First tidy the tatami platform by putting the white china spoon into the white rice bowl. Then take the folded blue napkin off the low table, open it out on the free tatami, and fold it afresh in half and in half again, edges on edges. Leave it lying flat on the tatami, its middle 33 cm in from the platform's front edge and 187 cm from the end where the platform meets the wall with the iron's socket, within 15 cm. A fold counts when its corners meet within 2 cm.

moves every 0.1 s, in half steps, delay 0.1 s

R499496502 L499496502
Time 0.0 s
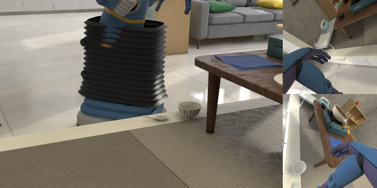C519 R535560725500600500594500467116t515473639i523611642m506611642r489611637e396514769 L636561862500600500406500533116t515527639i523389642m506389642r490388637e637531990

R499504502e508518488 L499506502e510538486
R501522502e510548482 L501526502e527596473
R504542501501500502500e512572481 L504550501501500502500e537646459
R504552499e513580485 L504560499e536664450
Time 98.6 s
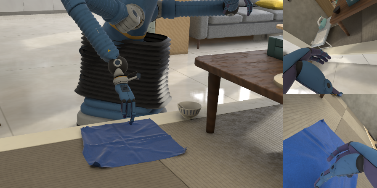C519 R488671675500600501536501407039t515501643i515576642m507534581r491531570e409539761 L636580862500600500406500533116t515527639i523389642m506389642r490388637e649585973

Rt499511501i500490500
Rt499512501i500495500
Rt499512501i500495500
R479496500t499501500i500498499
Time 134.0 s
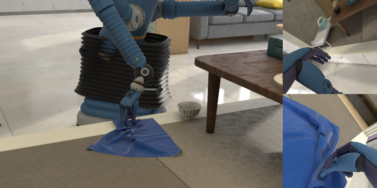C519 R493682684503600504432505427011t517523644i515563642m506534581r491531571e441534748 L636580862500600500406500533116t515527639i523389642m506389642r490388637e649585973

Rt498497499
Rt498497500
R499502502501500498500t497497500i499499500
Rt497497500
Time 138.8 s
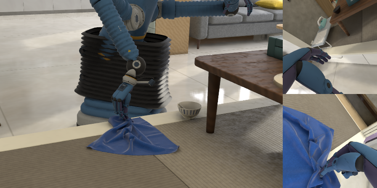C519 R484674684504600504432506427000t516528644i516543643m506535575r491535559e438525754 L636580862500600500406500533116t515527639i523389642m506389642r490388637e649585973

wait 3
R498500501
R498504501
R499514502
R499520502
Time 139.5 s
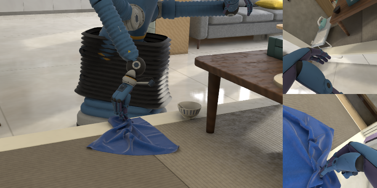C519 R484675684504600504432506427000t516528644i516543643m506535575r491535559e438525753 L636580862500600500406500533116t515527639i523389642m506389642r490388637e649585973

R499524502
R500522500
R500516500
R499508502
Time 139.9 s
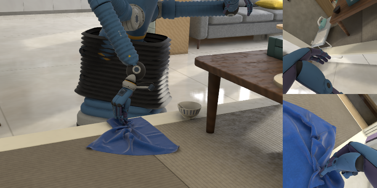C519 R484680684504600504432506427000t516528644i516543643m506535575r491535559e439529751 L636580862500600500406500533116t515527639i523389642m506389642r490388637e649585973

R499500502
R499498502
hold
hold
hold
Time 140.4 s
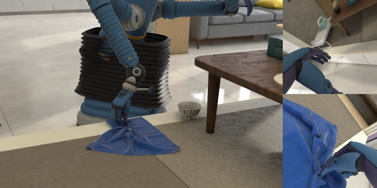C519 R484682684504600504432506427000t516528644i516543643m506535575r491535559e439530750 L636580862500600500406500533116t515527639i523389642m506389642r490388637e649585973

Rt499506500i500495497m500500497r500500501
Rt499500500i499505499m500499500r500498505
Rt499494500i499517500m500499504r500498507
Rt499491500i499520500m500499504r500499507
Rt498491500i499516501m500500503r500499507
Rt498493500i500507500m500501502
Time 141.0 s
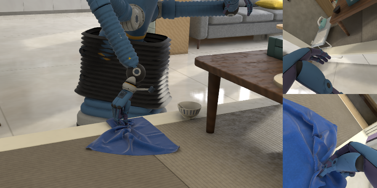C519 R484682684504600504432506427007t516523644i515557642m506534578r491533566e439531750 L636580862500600500406500533116t515527639i523389642m506389642r490388637e649585973

Rt498495500r500499502
Rt498497500
Rt499500500
hold
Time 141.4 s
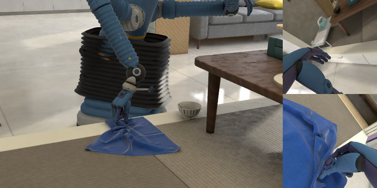C519 R484682684504600504432506427015t516519645i515564642m506533579r491531570e439531750 L636580862500600500406500533116t515527639i523389642m506389642r490388637e649585973

hold
R499482502t498500500
R496468501500498500500
R482452499499490502500
R463446499498482501500t499499499
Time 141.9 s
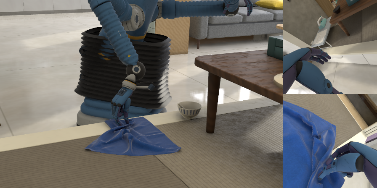C519 R484678684504600504433506426014t516520645i515564642m506534579r491531570e438528751 L636580862500600500406500533116t515527639i523389642m506389642r490388637e649585973

R449458497498474501500t499499500
R444476498498472501500
R456490499498476501500
R471492500498484499500
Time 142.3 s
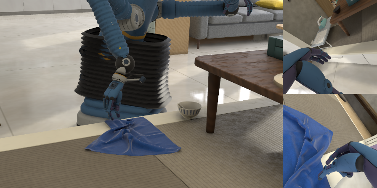C519 R474672684502600503447504415014t516520645i515564642m506534579r491531570e436519758 L636580862500600500405500533116t515527639i523389642m506389642r490388637e649585973

R485494500
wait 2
Rt499499499m500501502
hold
R501496502500498500500t499503499i500497500
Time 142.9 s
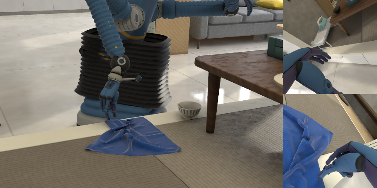C519 R471671683502600503451503413014t516520644i515564642m506534580r491531570e434518760 L636580862500600500406500533116t515527639i523389642m506389642r490388637e649585973

R505496506500492500500t499505499i500495500
R511498512500484500500t499504499
R521500521500474500500i500495500
R528502525500466500500t499501499i500498499
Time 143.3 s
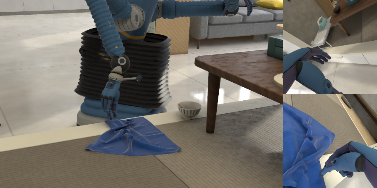C519 R473672685501600503459503409005t517528644i515560642m506535580r491531570e434518760 L636580862500600500406500533116t515527639i523389642m506389642r490388637e649585973

R527502527500464500500t499503499i500496499m500500498r500500498
R528500525500464500500t499498499i500498500m500500501r500500501
R528500525501464498500r500500501
R528502525501464498500r500500501
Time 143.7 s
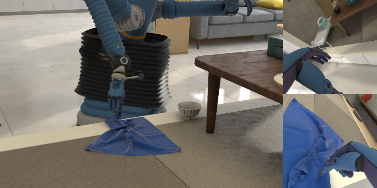C519 R479673690500600504484504401001t517531644i515557642m506535580r491531570e431518762 L636580862500600500406500533116t515527639i523389642m506389642r490388637e649585973

R527502527502464499500
R527502527502464501500
R528500525500464500500
R523500521501470498500
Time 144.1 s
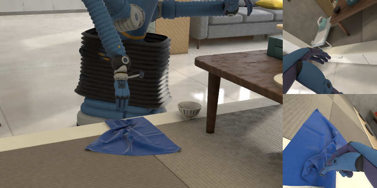C519 R485674695499600505510505401001t517530644i515557642m506535580r491531571e428518762 L637580862500600500406500533116t515527639i523389642m506389642r490388637e649585973

R516500517501478498500
R507498511501488498500
hold
hold
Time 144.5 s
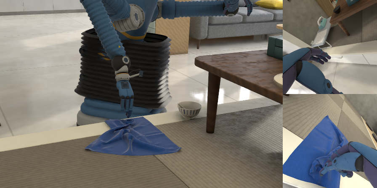C519 R488675698499600505524505403001t517530644i515557642m506535580r491531571e426520763 L636580862500600500406500533116t515527639i523389642m506389642r490388637e649585973

R500496500500500500500
hold
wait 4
R501496502
hold
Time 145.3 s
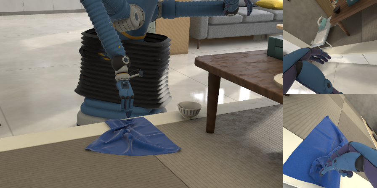C519 R488675698499600505524505403001t517530644i515557642m506535580r491531571e426520763 L636580862500600500406500533116t515527639i523389642m506389642r490388637e649585973

R499496502
hold
hold
R499500502
R499504502
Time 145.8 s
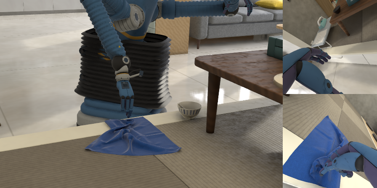C519 R488675698499600505524505403001t517530644i515557642m506535580r491531571e426520763 L636580862500600500406500533116t515527639i523389642m506389642r490388637e649585973

R501512502e512516481
R501518502502500501500e515520477
R503522503
R501520502
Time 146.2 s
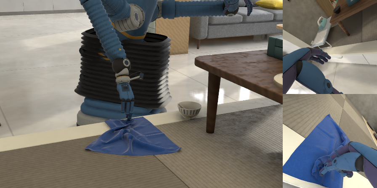C519 R488679698498600506524506403001t517530644i515557642m506535580r491531571e427522761 L636580862500600500406500533116t515527639i523389642m506389642r490388637e649585973

R501514502500500500500
R501508502t498497500m501499500
hold
hold
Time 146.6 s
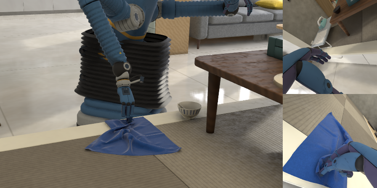C519 R489682698498600506524506403002t517529644i515557642m506535580r491531571e426525758 L636580862500600500406500533116t515527639i523389642m506389642r490388637e649585973

hold
Rt498502500i499499501
R500496500t498505499i499496500
R499496498i500495500
R499498496t498505500i500495500
Rt498505499i500495500
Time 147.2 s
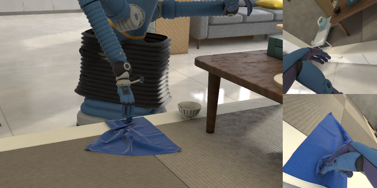C519 R489682698498600506524506403000t516531644i515553642m507535580r491531571e426526758 L636580862500600500406500533116t515527639i523389642m506389642r490388637e649585973

R501496498i500495500
R501496498i500495500
R501496496t498505499i500494500
Ri500494499
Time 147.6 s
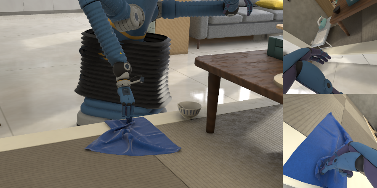C519 R489682697498600506524506403000t516534644i515548643m507535580r491531571e427526758 L636580862500600500406500533116t515527639i523389642m506389642r490388637e649585973

R499498498t499502500i501497499
Rt499507500i502493497m500499499r500500498
Rt499509499i502491496m500500496r500500496
hold
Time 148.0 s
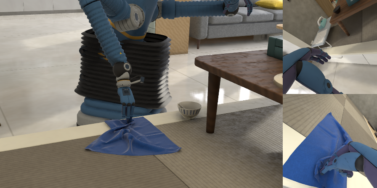C519 R489682697498600506524506403000t517533644i515546643m507535580r491531570e427526758 L636580862500600500406500533116t515527639i523389642m506389642r490388637e649585973

Rm500500496r500500496
Rm500500496r500501496
hold
Rm500500496r500501497
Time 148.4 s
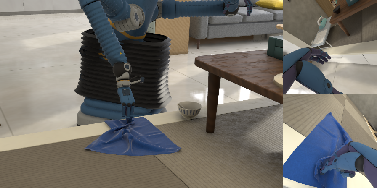C519 R489682697498600506524506403000t517533644i516546643m506536577r491532565e427526758 L636580862500600500406500533116t515527639i523389642m506389642r490388637e649585973

Rr500501497
Rm500500496
R499494502r500502498
R498488501m500500496
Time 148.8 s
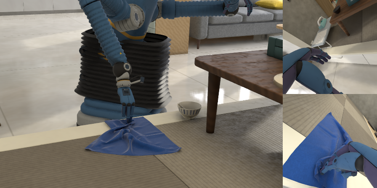C519 R489682697498600506524506403000t517533644i516546643m506536576r491533561e427526758 L636580862500600500406500533116t515527639i523389642m506389642r490388637e649585973

R490478497
R480468492
R471464487m501500496
R465466485
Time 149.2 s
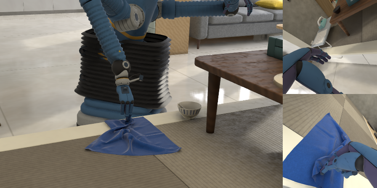C519 R487679696498600506524506403000t517533644i516546643m506537574r491535560e427522760 L636580862500600500406500533116t515527639i523389642m506389642r490388637e649585973

R467472486
R476482491m500500496
R485488493
hold
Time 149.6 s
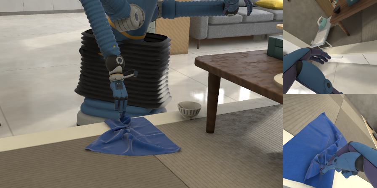C519 R481674693499600506524506403000t517534644i516546643m507537574r491535560e427518763 L636580862500600500406500533116t515527639i523389642m506389642r490388637e649585973

Rm500500496
hold
hold
hold
R486494498m501500497
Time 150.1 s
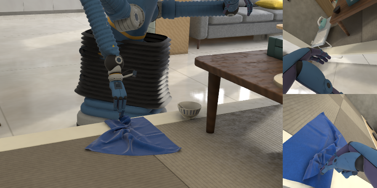C519 R480673692498600506524506403000t517534644i516546643m506537571r491535560e427517764 L636580862500600500406500533116t515527639i523389642m506389642r490388637e649585973

R470494495500498500500
R445490488500496500500
R424490483498496499500
R412488480498494499500
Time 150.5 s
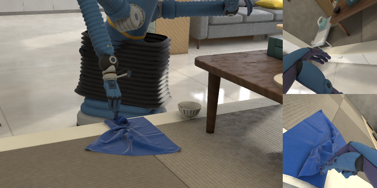C519 R472673690498600506526506404000t517534644i516546643m507537571r491535560e425517765 L636580862500600500406500533116t515527639i523389642m506389642r490388637e649585973

R411492477498494499500 L498496501
R412496473498492499500
R413500471498492499500
R413502470500492500500
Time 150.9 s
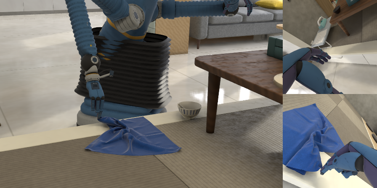C519 R454672685499600505531505405000t517534644i516546643m507537571r491535560e416519770 L636580862500600500406500533116t515527639i523389642m506389642r490388637e649585973

R416506468500490500500
R422510468499492502500
R428510470499494502500
R435510472500494500500
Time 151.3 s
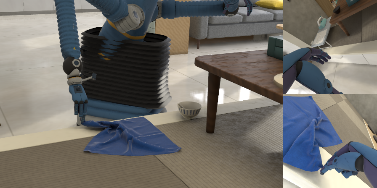C519 R437675678498600505536505407000t517534644i516546643m507537571r491535560e409524771 L636580862500600500406500533116t515527639i523389642m506389642r490388637e649585973

R441512474
R446514477
R452512479498500501500
R463508485
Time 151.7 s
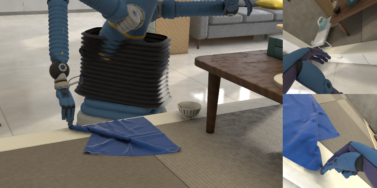C519 R424678672498600505539505408000t517534644i516546643m507537571r491535560e406530769 L636580862500600500406500533116t515527639i523389642m506389642r490388637e649585973

R478504491
hold
R498496499
hold
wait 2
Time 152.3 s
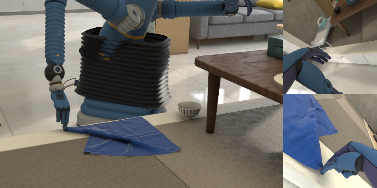C519 R420680670498600504539505408000t517534644i516546643m507537571r491535560e404533769 L636580862500600500406500533116t515527639i523389642m506389642r490388637e649586973

R497498503
R495502503
R491508503
R486512506
R488508507
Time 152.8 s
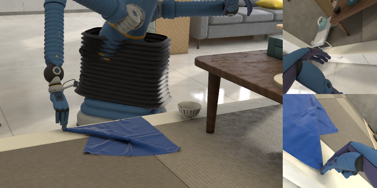C519 R419682671498600504539505408000t517534644i516546643m507537571r491535560e403534769 L636580862500600500406500533116t515527639i523389642m506389642r490388637e649585973

R493502504
R495502503
L499498502
hold
hold
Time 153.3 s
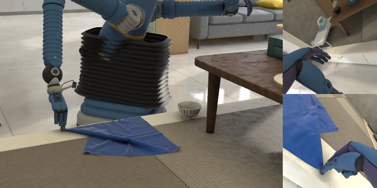C519 R418682671498600504539505408000t517534644i516546643m507537571r491535560e401535769 L636580862500600500406500533116t515527639i523389642m506389642r490388637e649586973

hold
Rt498507499i500495497m500499498r500500501
Rt498499501i499503499m500499502r500498504
Rt498491501i499512500m500497506r500497508
Rt499488501i500515501r500497509
R499498502t498487500i500515501m500499506
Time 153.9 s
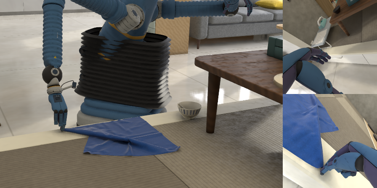C519 R418683671498600504539505408000t517533644i515549641m506535574r491533564e401536769 L636580862500600500406500533116t515527639i523389642m506389642r490388637e649586973

Rt497488500i500512501m500501504
Rt497491499i500509501m500500503
Rt497493499m500501503
Rt499502500i500499500
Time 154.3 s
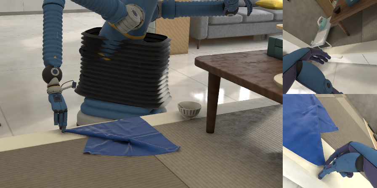C519 R418682671498600504539505408012t516521645i515562641m506533578r491531570e401535769 L636580862500600500406500533116t515527639i523389642m506389642r490388637e649586973

Rt499509500i500494499m501502499r500501497
Rm501500496r500500496
Rm501500496r500500496
Rt499505500i500498500m500500496r500501496
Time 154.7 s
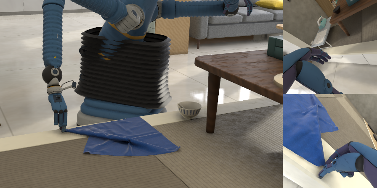C519 R418683671498600504539505408007t516524644i516558641m506534577r491532567e401536769 L636580862500600500406500533116t515527639i523389642m506389642r490388637e649586973

Rt498496500i499504502m500500503r500500504
R500494500t498495500m500501504
R500480500t498495500i500505502e505496497
R502464499501504498500t498496500m500500503e512482502
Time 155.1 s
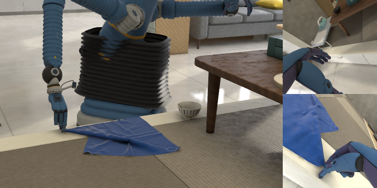C519 R418682671498600504539505408008t516523645i515559642m506533577r491531569e402535769 L636580862500600500406500533116t515527639i523389642m506389642r490388637e649586973

R507440490499514496500t499499500i500501500m500501503
R515432477497524495500t499500500
R521448471497532495500t499501500i500499500
R522472469497534495500i500499500
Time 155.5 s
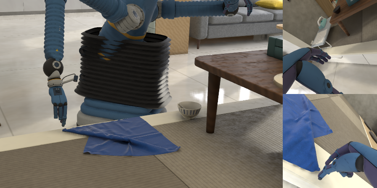C519 R419672668500600504530503405012t516521645i515562643m506534579r491531570e406528770 L636580862500600500406500533116t515527639i523389642m506389642r490388637e649586973

R522488469497536495500
R522490467495536494500
R524490468495536494500t499500499
R522490469495536494500m500501502
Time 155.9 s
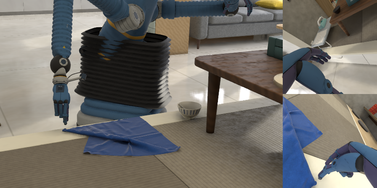C519 R424669661505600501504501400011t516522645i515562643m506534579r491531570e416524766 L636580862500600500406500533116t515527639i523389642m506389642r490388637e649586973

R522492469497536495500
R522492467497536495500t499498499
R524492468495536494500m500500502
R524492468495536494500
